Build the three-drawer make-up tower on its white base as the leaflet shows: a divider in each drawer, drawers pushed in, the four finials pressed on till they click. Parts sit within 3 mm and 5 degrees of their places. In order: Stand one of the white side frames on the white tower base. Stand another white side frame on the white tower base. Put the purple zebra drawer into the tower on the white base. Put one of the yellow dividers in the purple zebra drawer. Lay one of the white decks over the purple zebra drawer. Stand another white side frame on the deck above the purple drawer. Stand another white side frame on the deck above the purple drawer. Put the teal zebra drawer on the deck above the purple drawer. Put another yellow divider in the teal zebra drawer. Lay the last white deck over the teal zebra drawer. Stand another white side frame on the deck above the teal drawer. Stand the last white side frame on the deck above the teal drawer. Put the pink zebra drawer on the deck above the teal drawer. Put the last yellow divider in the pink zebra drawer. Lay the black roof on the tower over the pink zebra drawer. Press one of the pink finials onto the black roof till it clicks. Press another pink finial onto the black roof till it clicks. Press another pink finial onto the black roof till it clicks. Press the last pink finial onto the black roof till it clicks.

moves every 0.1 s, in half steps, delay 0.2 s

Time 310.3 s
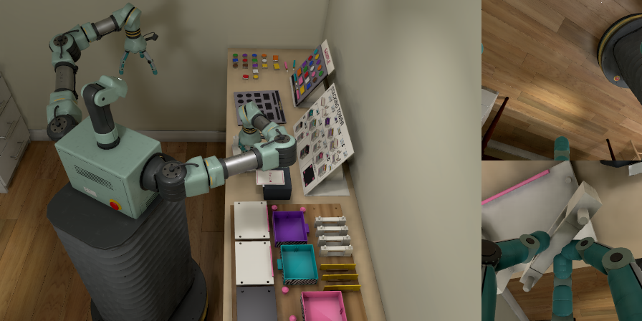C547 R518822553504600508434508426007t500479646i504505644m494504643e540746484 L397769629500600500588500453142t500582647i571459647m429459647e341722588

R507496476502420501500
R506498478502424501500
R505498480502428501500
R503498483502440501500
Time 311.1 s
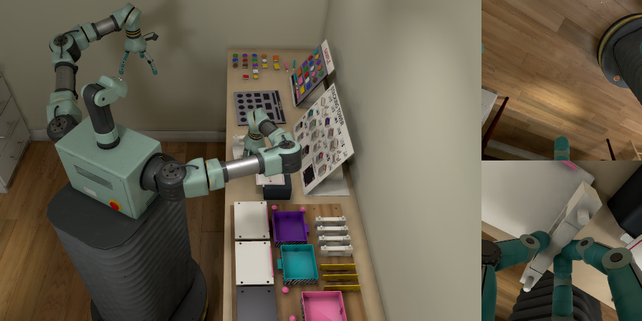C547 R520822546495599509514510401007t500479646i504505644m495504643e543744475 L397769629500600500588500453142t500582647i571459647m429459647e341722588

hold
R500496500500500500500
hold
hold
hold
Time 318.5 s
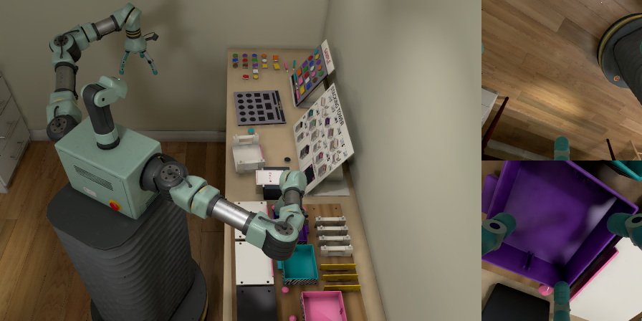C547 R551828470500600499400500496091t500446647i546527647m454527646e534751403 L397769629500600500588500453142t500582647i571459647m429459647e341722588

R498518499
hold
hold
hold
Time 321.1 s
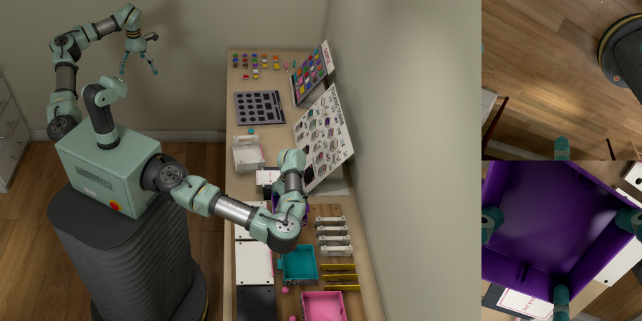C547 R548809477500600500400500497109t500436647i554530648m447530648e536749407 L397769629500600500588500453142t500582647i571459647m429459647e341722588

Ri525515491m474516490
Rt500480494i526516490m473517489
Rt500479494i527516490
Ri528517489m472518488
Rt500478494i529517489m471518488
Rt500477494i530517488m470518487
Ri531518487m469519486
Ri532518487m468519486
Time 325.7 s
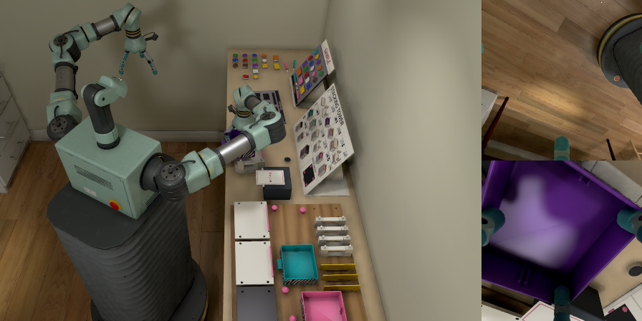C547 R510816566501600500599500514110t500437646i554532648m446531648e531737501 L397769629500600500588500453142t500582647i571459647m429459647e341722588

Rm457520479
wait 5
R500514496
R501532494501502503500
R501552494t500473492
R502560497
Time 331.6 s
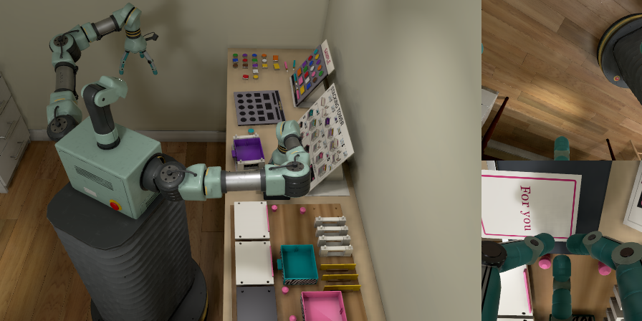C547 R550816516499600501588501453015t500483646i513507645m487508645e547740449 L397769629500600500588500453142t500582647i571459647m429459647e341722588

R565498378498542499500
R564498376499544502500
R564496376500542500500
R563498377500542500500
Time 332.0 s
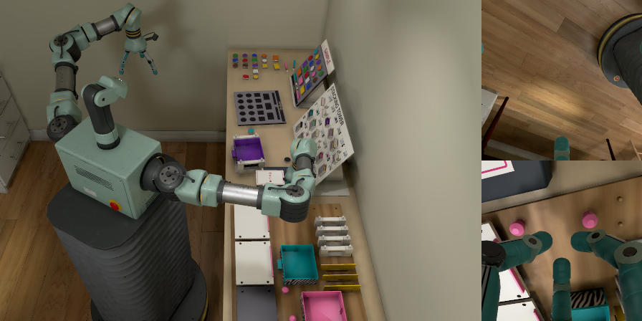C547 R562816494500600501573501432021t500481647i516509647m484509646e544743429 L397769629500600500588500453142t500582647i571459647m429459647e341722588

R565498378498542499500
R565496378498542499500
R565496378498542499500
R563496377498542499500
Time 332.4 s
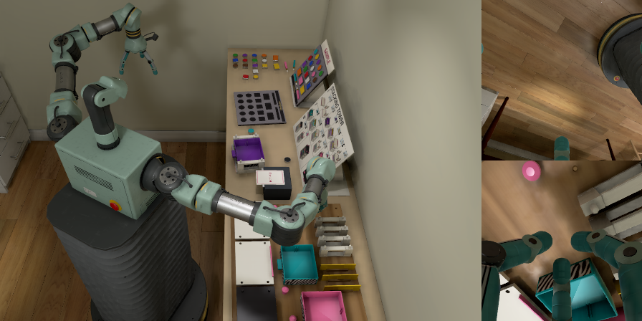C547 R574816473499600501553501415021t500481647i516509647m484510646e539748413 L397769629500600500588500453142t500582647i571459647m429459647e341722588

R563498377498542499500e479518467
R563498377498542499500e484516475
R562498379498542499500e490512485
R557508392498540499500
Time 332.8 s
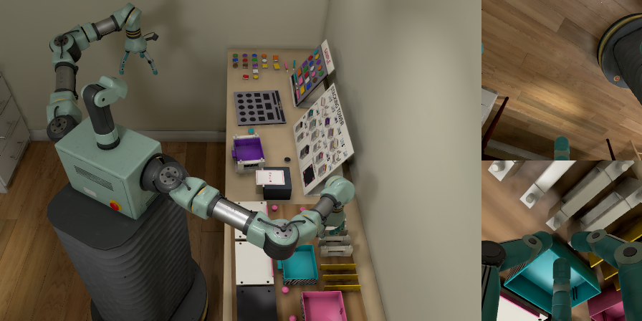C547 R586816451500600501529501404021t500481647i516509647m484510646e534752404 L397769629500600500588500453142t500582647i571459647m429459647e341722588

R546520411498534499500
R530538439498522499500
R515548465
R506540485499504497500
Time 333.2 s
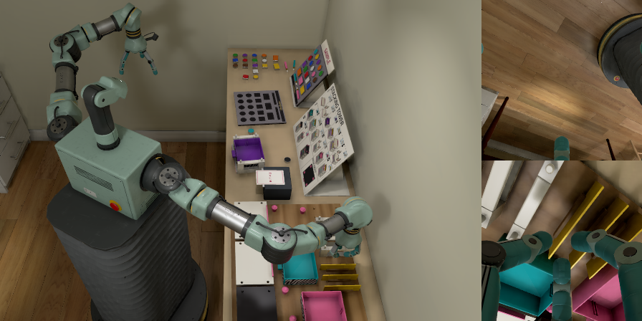C547 R596819433499600501506501400021t500481647i516509647m484510646e533753402 L397769629500600500588500453142t500582647i571459647m429459647e341723588

hold
hold
hold
hold
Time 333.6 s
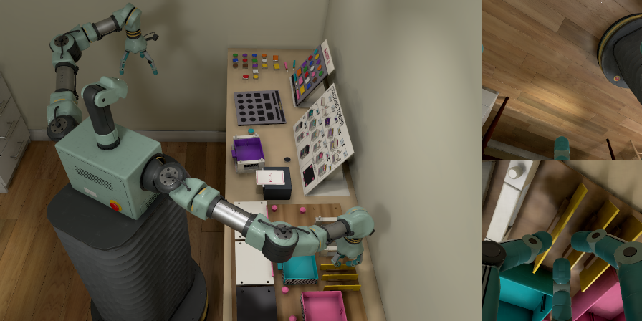C547 R598825430500600500503500400021t500481647i516509647m484510646e533753403 L397769629500600500588500453142t500582647i571459647m429459647e341723588

hold
R497512501
R496528502499498502500
R496536502
R497532501
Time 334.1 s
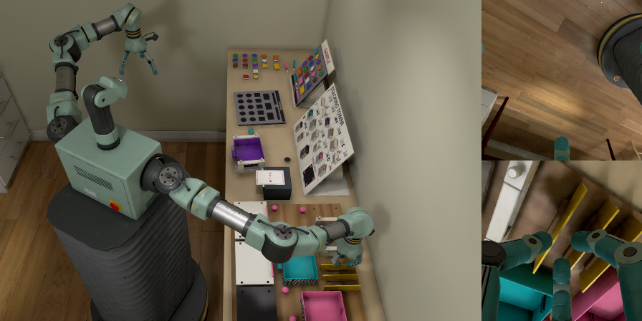C547 R598826430500600500503500400021t500481647i516509647m484510646e533754403 L397769629500600500588500453142t500582647i571459647m429459647e341723588

R497526501
R497522498
R497514498
hold
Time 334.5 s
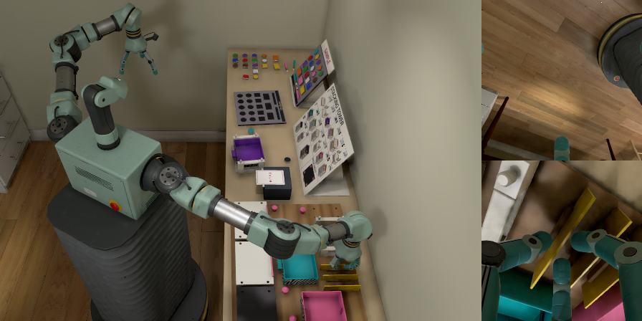C547 R598833431499600500504500400021t500481647i516509647m484510646e535753405 L397769629500600500588500453142t500582647i571459647m429459647e341723588

hold
hold
Rt500504500i496498500m503498500
Rt500505500i496497500m504498500
Rt500505500i495497500m504498500
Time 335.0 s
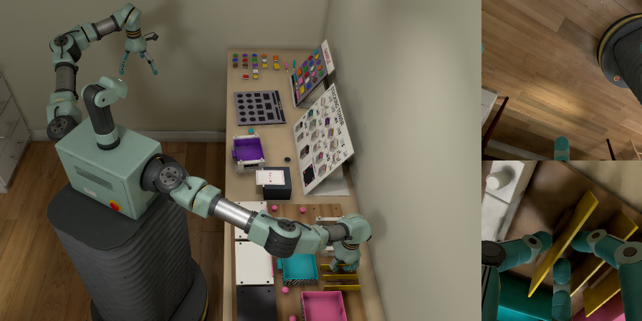C547 R598835430500600500504500400021t500481647i516509647m484510646e535753406 L397769629500600500588500453142t500582647i571459647m429459647e341723588

Rt500505500i495497500m504498500
Rt500505500i495497500m504498500
Rt500505500i495497500m504497500
Ri499499499m504497500
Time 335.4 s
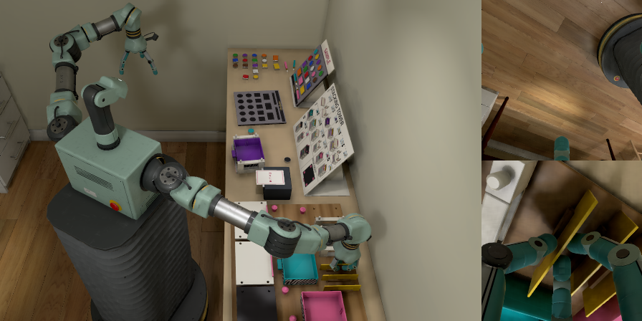C547 R598835430500600500504500400011t500487647i511507647m487507646e535753406 L397769629500600500588500453142t500582647i571459647m429459647e341723588

Rt500500499m504497500
Rm505497499
R497486501t500500499m506496499
R497474501t500514493i486491491m514492490e501492498
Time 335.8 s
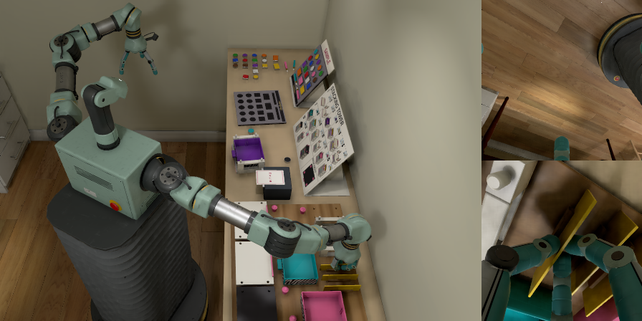C547 R598835430500600500504500400006t500489647i509506647m491506647e535753406 L397769629500600500588500453142t500582647i571459647m429459647e341723588

R496458500t500526485i473484478m526484478e498488492
R497444498t500533477i465480466m533480465
R496422500m532479466
R496408502t500529478
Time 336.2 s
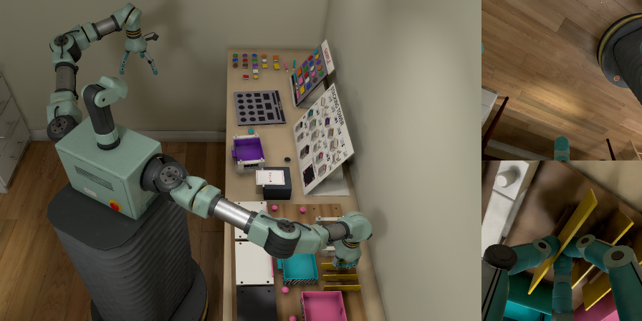C547 R598832431500600500504500400000t500491646i506504645m495504646e535752405 L397769629500600500588500453142t500582647i571459647m429459647e341722588

R491408508t500529479m532479466
R485422519
R479448529
R476470537
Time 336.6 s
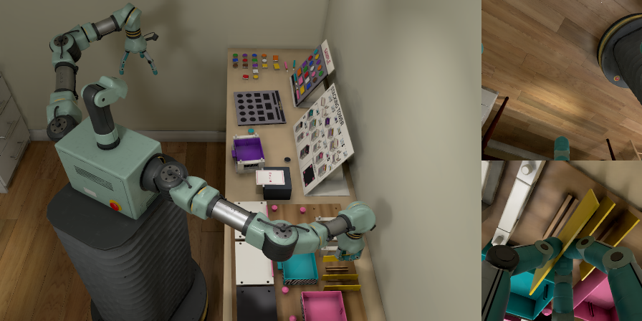C547 R597818431500600500504500400000t500492646i505505645m496505646e533751402 L397769629500600500588500453142t500582647i571459647m429459647e341722588

R481486529
hold
R494496503502500501500
R497496498
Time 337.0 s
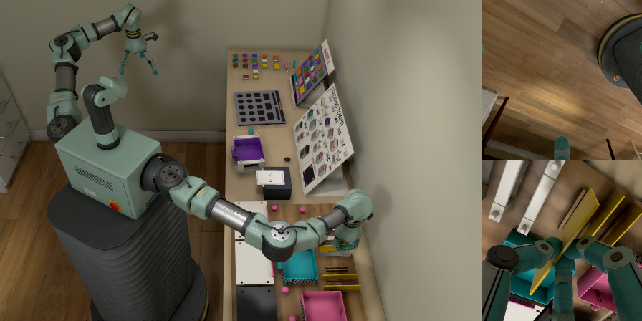C547 R594811437500600500504500400000t500492646i505505645m496505646e533750401 L397769629500600500588500453142t500582647i571459647m429459647e341722588

hold
R496496502500502500500
R484496523500508500500
R470496548502516501500
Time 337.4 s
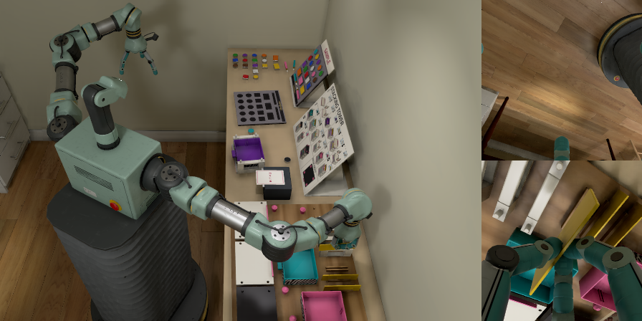C547 R594811437499600500504500400000t500492646i505505645m496505646e533750401 L397769629500600500588500453142t500582647i571459647m429459647e341722588

R451496578501526503500
R437496598502532504500
R429494612502536504500
R427494615502540504500
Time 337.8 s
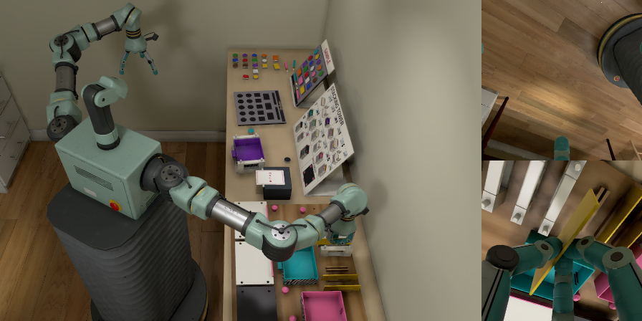C547 R590811444499600501495501400000t500492646i505505645m496505646e533750402 L397769629500600500588500453142t500582647i571459647m429459647e341722588

R426494617503540506500
R426496617503540506500
R426496617503540506500
R425496619502540504500
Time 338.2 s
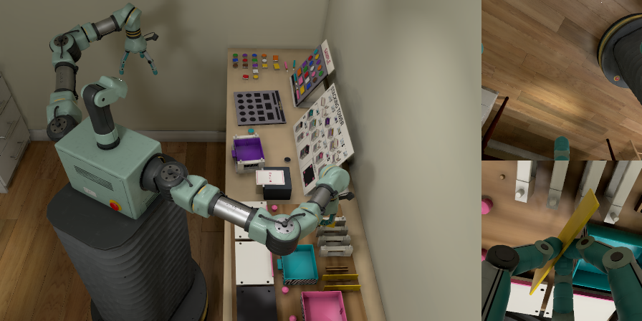C547 R577811464497600502473501404000t500492646i505505645m496505646e536749407 L397769629500600500588500453142t500582647i571459647m429459647e341722588

R425494619502542504500
R425494619504542505500e529480579 Le506500501
R426494617504542505500
R428494618504540505500
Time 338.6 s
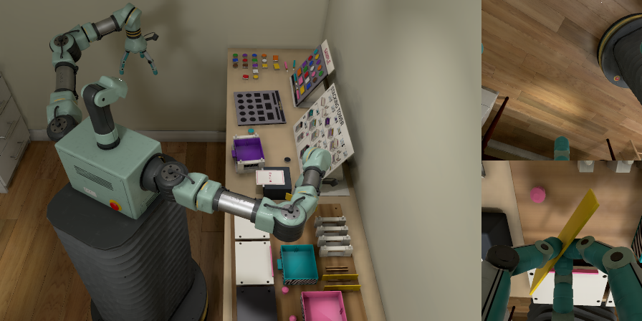C547 R565811485495600504450501413000t500492646i505505645m496505646e541747417 L397769629500600500588500453142t500582647i571459647m429459647e341722588

R427496615502540504500
R426496617503540506500
R426496617503540506500
R425494619504540505500
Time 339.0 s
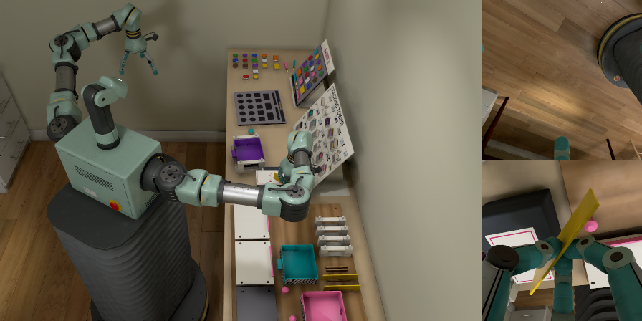C547 R552810506494600508431501428000t500492646i505505645m496505646e545744432 L397769629500600500588500453142t500582647i571459647m429459647e341722588

R426496617502540504500
R426496617502540504500e496498620
R426496617504542505500e490500619
R426496617504542505500e483498619
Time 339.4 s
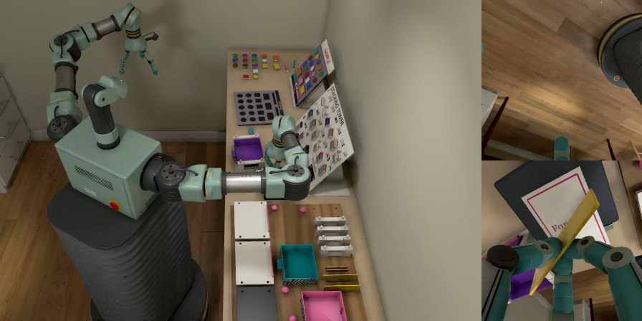C547 R539810528493599511415500447000t500492646i505505645m496505646e547743451 L397769629500600500588500453142t500582647i571459647m429459647e341722588

R427496615504540505500e476506618
R429496612502538504500
R437510598502534504500
R449526577502530504500
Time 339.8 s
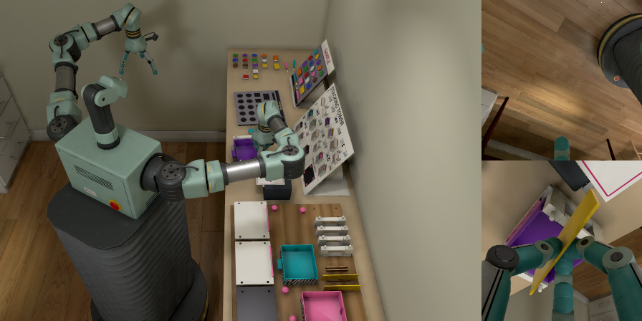C547 R526810549493599514405498469000t500492646i505505645m496505646e544743471 L397769629500600500588500453142t500582647i571459647m429459647e341722588

R468544548
R484548523
R494536506
hold
